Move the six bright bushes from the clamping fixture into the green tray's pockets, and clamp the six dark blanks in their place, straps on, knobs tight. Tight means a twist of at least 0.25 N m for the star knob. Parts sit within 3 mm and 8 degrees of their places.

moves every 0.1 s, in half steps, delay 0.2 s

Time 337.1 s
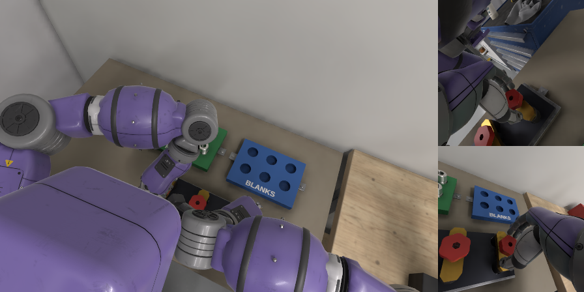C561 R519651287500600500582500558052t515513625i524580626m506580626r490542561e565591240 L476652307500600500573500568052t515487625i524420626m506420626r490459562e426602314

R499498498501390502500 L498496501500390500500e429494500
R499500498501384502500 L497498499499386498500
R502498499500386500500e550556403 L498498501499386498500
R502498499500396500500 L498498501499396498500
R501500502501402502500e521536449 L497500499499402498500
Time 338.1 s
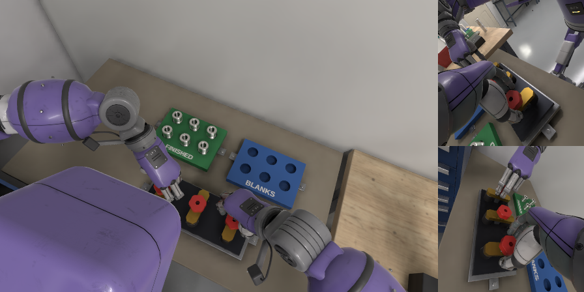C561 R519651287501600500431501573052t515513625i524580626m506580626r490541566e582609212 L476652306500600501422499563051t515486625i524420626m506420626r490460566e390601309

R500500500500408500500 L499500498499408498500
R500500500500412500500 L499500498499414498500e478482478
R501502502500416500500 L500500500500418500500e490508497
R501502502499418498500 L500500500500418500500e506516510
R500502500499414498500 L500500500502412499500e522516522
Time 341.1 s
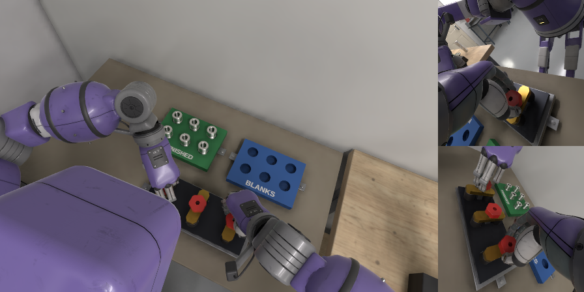C561 R519651287500600499474501596033t514522624i525570625m506570626r490542556e580598210 L475652307501600500461501592032t516477624i524430625m506429625r490458556e398619315

R497500499500618500500 L501500497501616502500e592468504
R496500500500622500500 L502500499501622502500e585434492
R496498501501612497500t504521494i498488497m499489496e428450600 L501500497501612502500t499479494i499510497m500510497r500499500e568420488
R496498501501572497500t501506499i499497499m500497499 L501498497501572502500t499494499i500503499m500503499r500499500e542442486
R496498501502530499500t500499500i500501500m500501500 L502498499500530500500t500501500i500499500m500499500r500501500
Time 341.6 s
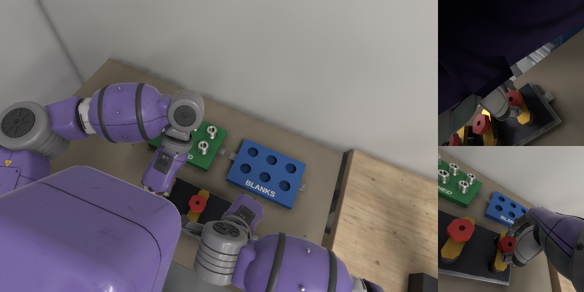C561 R519651287499600499567501574033t515522624i525570625m506570625r490543556e572596232 L475652307501600500556500583032t516478624i524431625m506430625r490458556e420611317

Ri500502500m501501500 Lt500501500i500499500m500498500r500501500
R498500501500502500500t501499500i500502500m500502500 Lt499501500i499498500m500498500
Rt501498500i500502500m500502500 L500500500501500502500t499502500i499498500m500498500
Rt501494500i500505500m500505500r500499502 Lt499506500i499494500m500495500r500500502
Rt500493500i500507500m500508499r500499505 Lt499507500i500492500m500493500r500501505
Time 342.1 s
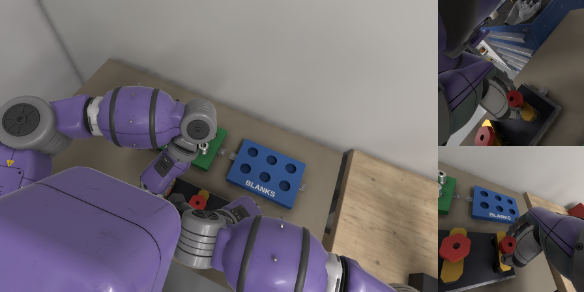C561 R519651287500600500582500557038t515520624i525573625m506573626r490543556e565592240 L476651307501600500573500568038t517480625i524428625m506427625r490458556e425604315

Rt500495500i499505500m500506500r500499505 Lt499505500i500494500m500495500r500501505
Rt500498500m500503500r500499506 Lt499501500r500501506
R500500500500494500500r500499505 L499500498500494500500r500501505e497494499
R500500500500454500500r500499504 L499500498500456500500r500501504e476474494
R500500500500408500500t500501500 L500500500500410500500
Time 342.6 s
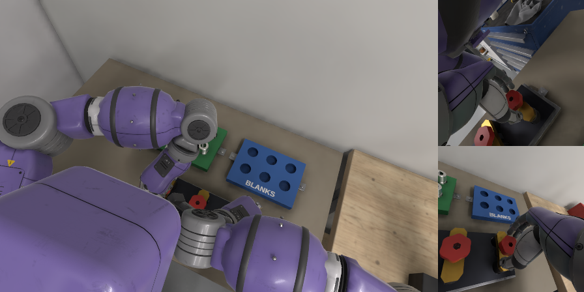C561 R519651287500600500582500557052t515513624i524580626m506580626r490541563e565592240 L475652307500600500573500568051t515487625i523420625m506420625r490459563e425604315

R501498497500388500500e569546397 L501498502500386500500r500500501
R501498497501382502500 L499500503499382498500
R500500500501390502500 L498498501499390498500
R501500502503398501500e528542431 L500498500499398498500e412496484
R501498502503402501500 L500498500499402498500
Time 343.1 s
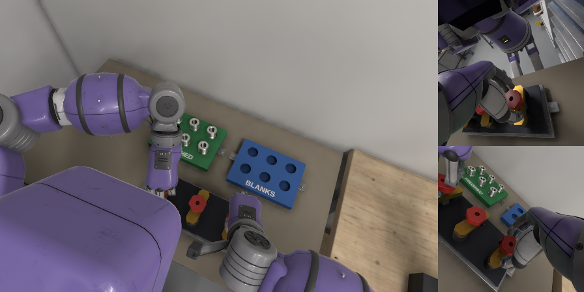C561 R519651287500600499510501600051t515514624i524580626m506580626r490540566e578601222 L475652307500600501496499600051t515486625i523420625m506420625r490460566e411602314

R502498499501402502500 L498500501499402498500
R501500502501404502500e505538507 L497500499499402498500e418510472
R501500502501404502500e503552533 L500500500499402498500
R501500502501398502500 L500500500499398498500
R500500500499402503500 L500498500499402498500
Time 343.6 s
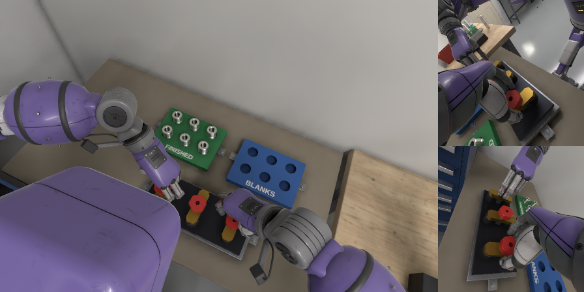C561 R519651287501600500428501569051t515514624i524580626m506580626r490540566e582610213 L475652306500600500419499558051t515486625i523420625m506420625r490460566e389602308

R500500500500410500500 L499498498499412498500
R500500500500416500500 L499500498500418500500e483490485
R500500500499416498500 L502500499500418500500e496508501
R499500503499414498500e465496574 L503500501502412499500e513518516
R499500503499412498500e460486572 L501498502502410499500e534518527
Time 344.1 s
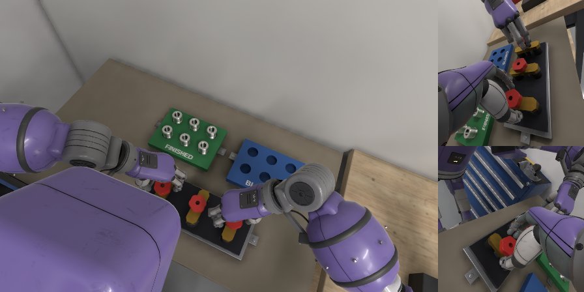C561 R519651287499600500400499492051t515514624i524580626m506580626r490540566e579619228 L475652306499600500402499479051t515486625i523420625m506420625r490460566e377597301

R500500500499400498500 L500500500500398500500e564518541
R500500500499386498500e443480579 L500500500500386500500
R499502503501380497500e440448567 L502500499500380500500e622470536
R500500500501382497500t500501500i500499500m500498500e441418547 L502498499502382499500t500499500i500501500m500501500e628452518
R501498497501412497500t500507500i500493500m500493500e455428529 L499500498503410501500t500493500i500507500m500507500
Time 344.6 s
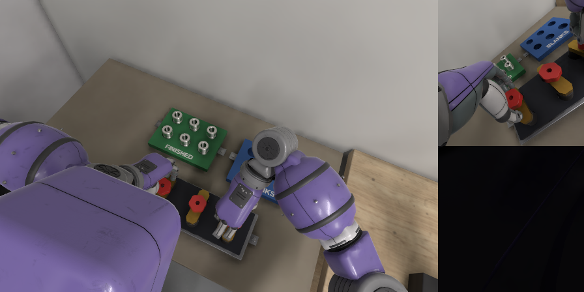C561 R519651287499600500446499416051t515514624i524580626m506580626r490540566e567617248 L476652307500600499458499409051t515486625i523420625m506420625r490460566e390599308

R502498499499460498500t500512500i500488500m500488500 L497498499501458504500t500488500i500512500m500512500
R500500500499524498500t500511500i500488500m500487500e501468487 L499502498499524503500t500488500i500512500m500512500
R500502500501580497500t500498500i500494500m500494500e527470459 L500502500499580503500t500500499i500501500m500500499
R500500500501612497500t502507498i499496498m500497498 L499502498500612500500t501491498i500503499m500502498r500500499e382546485
R503502501500618500500t503519495i498491497m500493496r500501498 L499502498500620500500t502480494i499509497m500508496r500500497
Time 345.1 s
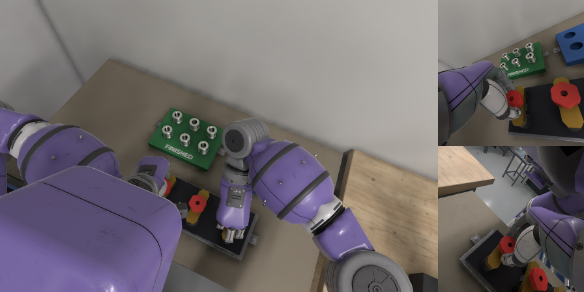C561 R519651287500600500478500403035t514520625i524571626m506570627r490540566e559603253 L476651307500600500492500400035t515479625i524428626m506429626r490460566e406593311

R503500501501612502500t505531491i498487496m499488495r500500497 L499502498500612500500t502473492i498515496m500513496
R502498499501604502500t505530491i498486496m499487495r500500497 L500500500500604500500r500500497e428542475
R502498499501600502500t505530491i498484496m499486495r500500497 L502500499499600498500t502473492i498517496m500515496r500500497
R501498497500600500500r500500497 L499500498499598498500i499517496
R501498497500598500500r500500497 L499500498499596498500r500499497
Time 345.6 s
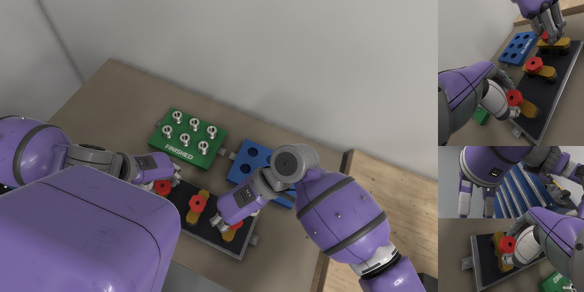C561 R519652287500600500406500467033t514522624i524570625m506569625r490540563e572602236 L475652307499600500411499455033t515476624i523427625m506429625r490460562e380605305

R501498497501600502500r500500497 L500500500500598500500e524548523
R501498497501600502500e512474422 L501500497500598500500t504472491r500499497
R501498497501602502500r500501498 L499500498500600500500
R499498496501594502500 L499500498500594500500
R499498496501586502500e499484470 L501500497500586500500t505472491r500499499
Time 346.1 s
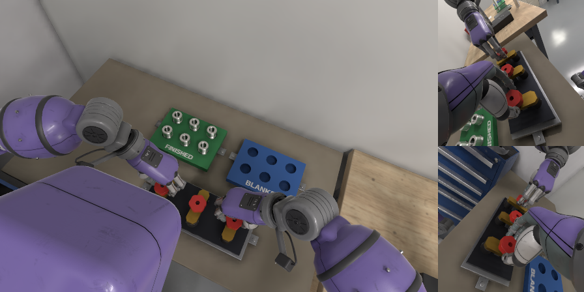C561 R519652287501600499416501554033t514522624i524570625m505569625r490541558e579599216 L476652307500600500409500542033t514477624i524428625m506429625r490459558e382615308

R499500496500582500500r500501499e503506492 L501500497500582500500
R499500496500584500500e503516514 L499500498501584502500
R499498496502588499500e500516537 L499500498501586502500e577494521
R499500498502594499500t506529491r500501499e493516563 L499500498503592501500
R497500499500608500500e478510597 L497500497503608501500e589480508
